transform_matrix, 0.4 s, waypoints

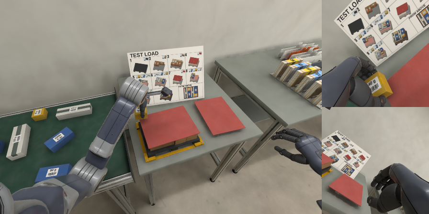R 431 -361 172, 64 30 -71, 64 30 71, 23, tips 15 28 125, 21 65 126, 4 65 125, -12 66 121, -28 67 110. L 551 148 146, 0 1 -100, -96 -29 0, 49, tips 15 -14 124, 21 -78 126, 4 -78 126, -13 -78 121, -28 -74 109. Base. Camera 112 9 643, 68 9 -73, 12 -99 0
right matrix: -0.428 0.640 0.638 0.431 0.904 0.302 0.304 -0.361 0.002 0.707 -0.708 0.172; gripper: 0.023; thumb: 0.015 0.028 0.125; index: 0.021 0.065 0.126; middle: 0.004 0.065 0.125; ring: -0.012 0.066 0.121; little: -0.028 0.067 0.110
left matrix: 0.285 -0.958 0.000 0.551 -0.958 -0.285 0.007 0.148 -0.007 -0.002 -1.000 0.146; gripper: 0.049; thumb: 0.015 -0.014 0.124; index: 0.021 -0.078 0.126; middle: 0.004 -0.078 0.126; ring: -0.013 -0.078 0.121; little: -0.028 -0.074 0.109
base: 0.000 0.000 0.000

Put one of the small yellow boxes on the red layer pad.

left matrix: 0.373 -0.928 0.001 0.533 -0.928 -0.373 0.004 0.069 -0.004 -0.003 -1.000 0.142; gripper: 0.034; thumb: 0.015 -0.022 0.123; index: 0.021 -0.074 0.125; middle: 0.004 -0.075 0.124; ring: -0.012 -0.076 0.121; little: -0.028 -0.073 0.109
